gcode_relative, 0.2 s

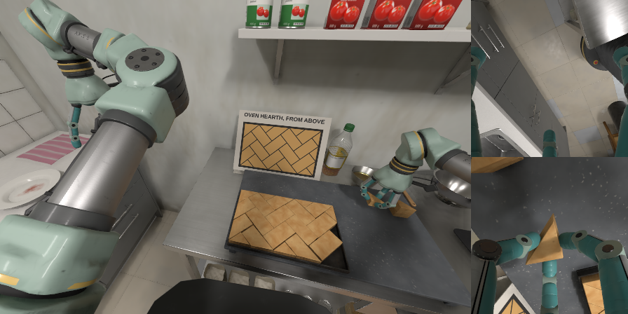R 554 -426 131, 0 0 -100, -59 80 0, 24, tips 0 -20 146, 17 10 146, -18 10 146. L 485 433 379, 0 0 -100, 0 -100 0, 142, tips 0 82 147, 71 -41 147, -71 -41 147. Base. Camera 113 11 627, 77 11 -63, 14 -99 0

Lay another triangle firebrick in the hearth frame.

T1 G91 G1 X-20.4 Y25.5 Z1.4 A0.0 B-0.1 C-7.2 S9.5
